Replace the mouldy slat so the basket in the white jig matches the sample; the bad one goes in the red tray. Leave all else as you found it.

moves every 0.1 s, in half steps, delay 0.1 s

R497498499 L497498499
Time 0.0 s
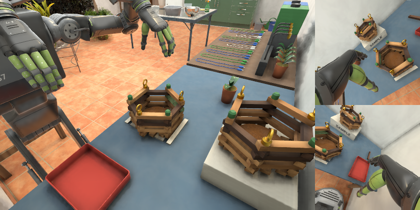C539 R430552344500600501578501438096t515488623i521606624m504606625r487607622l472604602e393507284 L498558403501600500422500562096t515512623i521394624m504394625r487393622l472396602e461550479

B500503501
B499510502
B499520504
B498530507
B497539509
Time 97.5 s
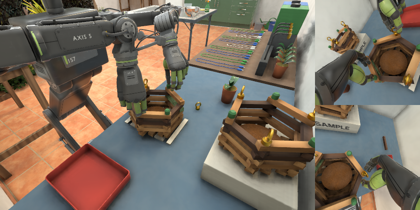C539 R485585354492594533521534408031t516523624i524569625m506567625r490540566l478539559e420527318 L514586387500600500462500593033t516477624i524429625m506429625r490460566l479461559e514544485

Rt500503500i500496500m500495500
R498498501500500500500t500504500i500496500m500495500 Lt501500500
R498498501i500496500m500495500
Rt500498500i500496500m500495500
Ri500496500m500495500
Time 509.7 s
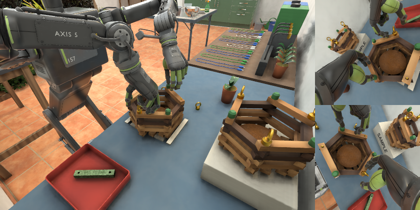C539 R485585353466594493592535518050t515514624i524579626m507580625r490540566l479539559e413520316 L514586387500600500463500593034t515478625i524429625m507429625r490460566l479461560e512529486

R493498505500384500500e517542493
R493498505500382500500t500505500i500494500m500495500e522534502
R493498505502384499500t500504500i500494500m500495500e526530507
R493500503503388501500t500504500i500494500m500495500e528528510
R494500500500406500500t500504500i500494500m500495500e526522511 Lt503499499
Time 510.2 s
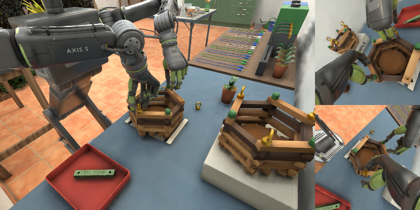C539 R485585353491594467526534590036t515521624i524571626m507572625r490540566l479539559e419529317 L514586387500600500463500593034t515478625i524429625m507429625r490460566l479461560e512529486

R495498498500430500500t500504500i500493500m500495500
R496498500500460500500t500504500i500493500m500495500
Rt500505500i500493500m500495500
R497498499t500505500i500493500m500499500 Lt503499501
Rt500505500i500493500
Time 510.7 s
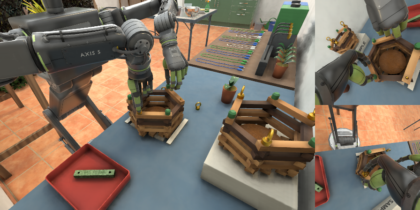C539 R485585353506594466485534593021t515527625i524560626m507566626r490540566l479539559e421531318 L513586387500600500463500593033t516477623i524429625m507429625r490460566l479461560e512529486

Rt500505500i500493499m500501499
Rt500501499m500498499 Lt502500501
Rt500505498i499498498m500495498r500500499
Rt501507498i499498499m500494499r500500497l501500497
hold
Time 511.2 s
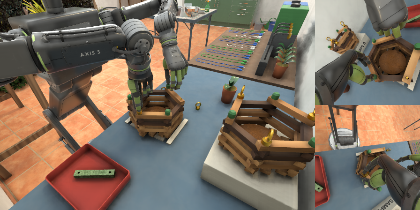C539 R485585353506594466485534593014t515531624i523552624m507566625r490540565l479539558e421531318 L513586387500600500463500593033t516477624i524429625m507429625r490460566l479461560e512529486

Rr500500497
Rm499494498r500500497l501501497
Rt501507499i500499500
Rr500500497l500500498 Lt501500500
Rr500501497l500501498
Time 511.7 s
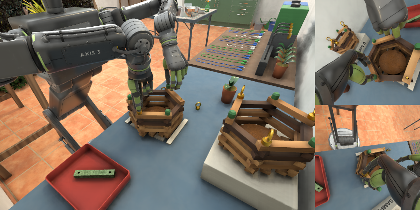C539 R485585353506594466485534593012t515531624i523550624m506565626r490540560l479539554e421531318 L513586387500600500463500593033t516477624i524429625m507429625r490460566l479461560e512529486

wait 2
Rt500508498m500494498r500501498l500501499
Rt500510497i499499499m500493498
Rt501511496i499498499 Lt501501501
Rt501513496i499497499m500492497r499501499l500501499
Rt502514496m500491497
Rt502514495i500497498m500491496
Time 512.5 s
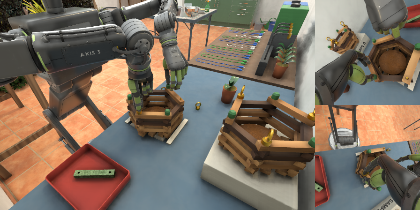C539 R485585353506594466486534593007t514534623i522549624m506563625r490542556l478542551e422531318 L513586387500600500463500593034t515477625i524429625m507429625r490460566l479461560e512529486

R496498500500504500500t504512496i499496498
R496498502500526500500t505512497i499494498m500494498 Lt500501500
R498498501500554500500t505510497i499496499e487488494
R500498500500584500500
R501498497500608500500t505511496i499495498m500497499
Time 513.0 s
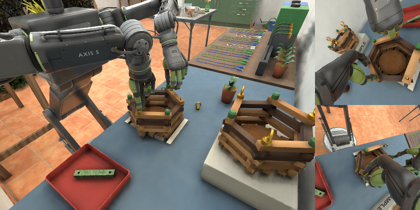C539 R486585353496594466512534593000t511540622i523548624m505555623r489543556l478542551e419529317 L513586387500600500463500593034t515478624i524429625m507429625r490460566l479461560e512529486

R501498497500616500500e474468493
R503500497499618498500
R503500497497618499500e481456506
R502500495499618498500
R501500493499618498500e492452518
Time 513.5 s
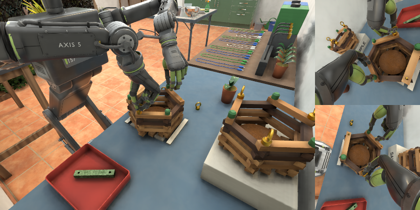C539 R485585353468594488588535532000t511542621i523547623m505554622r489543556l478542551e413519317 L513586387500600500463500593034t514478624i524429625m507429625r490460566l479461560e512529486

R499500492497616499500
R499500492497616499500e508452531
R499500492497618499500e515456537 Lt502501501
R499498492497618499500e520462539
R497498493497614499500e525470540
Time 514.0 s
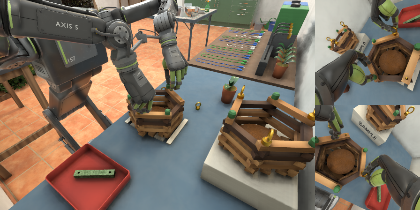C539 R485586352475594523568534436000t511542621i523546623m505554622r489543556l478542551e415507325 L513586387500600500463500593033t514477624i524429625m507429625r490460566l479461560e512529486

R497498493498596501500e522478534 Lt503501501
R500498494498572501500t506509498i499497500
R501498493498540501500t505501500i501505502m501505501r500500502l500499501
Rt505485503i502520503m501517503r501497504l501498505 Lt502502500
R502498495t505475503i501529501m501523503r501498505
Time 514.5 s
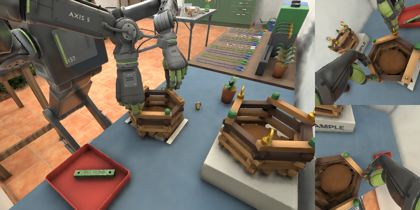C539 R485586352494594534515534407000t510539622i523548625m506556623r490542557l478542552e418504330 L513586387500600500463500593033t515477625i524429625m507429625r490460566l479461560e512529485

Rt505475502i502527500m500519502r500499504l500499503 Lt502502500
Rt505481499i499518498r500500503l500500502
Rt502493499i499507499
Rt500499500r500500502l500500502 Lt503499500
R498498501499496498500t499503501r500500502 Lt504499500
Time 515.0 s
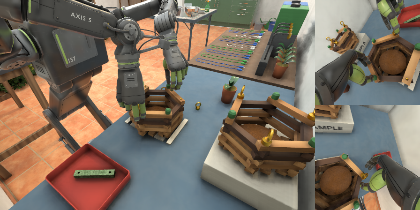C539 R485586352494594533515534407053t516511624i524580625m506579626r490540563l478540557e419504331 L514586387500600500463500593035t514479624i524429625m507429625r490460566l479461560e512529486

R500498500502474499500r500500502l500500502
R500498500502446499500i500499500r500500502
R503498501502416499500e482516473
R502498504500394500500l501499501 Lt503500501
R502498506500386500500
